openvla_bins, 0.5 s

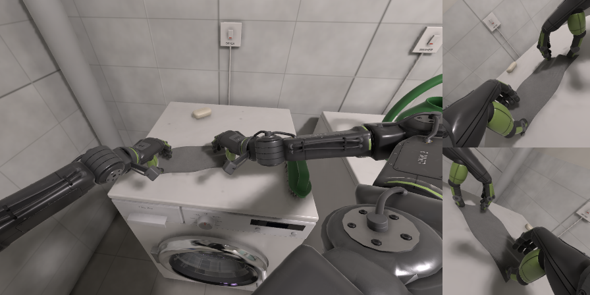R 0 28 640, -23 49 84, -56 -77 30, 38, tips 16 21 124, 21 74 126, 4 75 125, -12 75 121, -28 77 109. L -186 48 618, 10 49 86, -30 84 -44, 39, tips 17 -20 124, 21 -74 125, 4 -75 125, -13 -75 121, -27 -77 109. Camera 471, 0 -75 -66

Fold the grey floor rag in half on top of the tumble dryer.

129 122 122 128 128 128 195 127 110 126 128 141 127 128 141 127 128 141 129 128 141 127 128 121 122 128 128 128 118 126 129 128 128 128 128 128 128 128 128 128 128 128 128 128
